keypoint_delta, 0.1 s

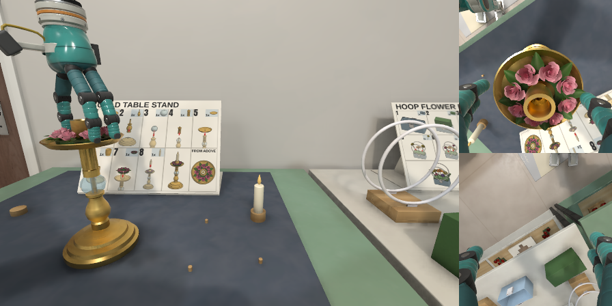R 420 -42 14, 2 100 3, -85 1 52, 126, tips 0 -75 146, 12 74 147, -12 74 147. L -244 54 359, 0 100 0, -82 0 57, 118, tips 0 65 146, 12 -64 147, -12 -76 144. Base. Camera 294, 0 26 96, 100 0 0

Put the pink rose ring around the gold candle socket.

R500500500m500500500 L500481501504500497495501503t500501500i500500500m500512502 B500500500
